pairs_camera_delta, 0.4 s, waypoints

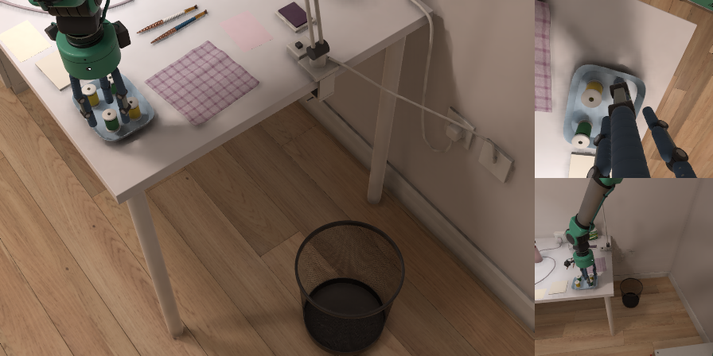R -300 -127 1481, 3 58 82, 11 81 -58, 56. Camera 1935, -3 -57 -82

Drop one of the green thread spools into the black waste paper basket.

position x=+1 y=+10 z=+18 rotation rx=+0.3 ry=+0.0 rz=+0.0
